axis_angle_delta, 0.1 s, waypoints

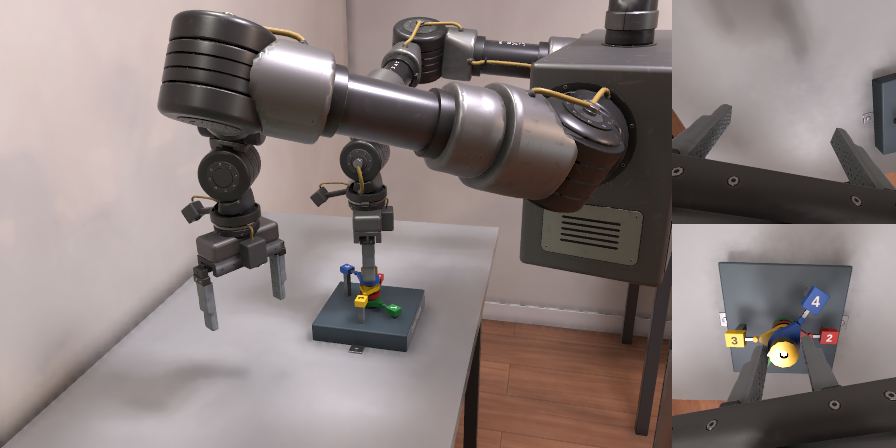R 428 63 110, 0 0 -100, 47 -88 0, 38. L 480 340 163, 0 0 -100, -28 -96 0, 110. Camera -90 982 626, 50 -78 -38, -85 -52 -5

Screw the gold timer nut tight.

right position: -0.1 0.0 0.1; rotation: 0.20 -0.05 -0.98 0.4
left position: 0.0 -0.1 0.0; rotation: 0.06 -0.18 0.98 0.3
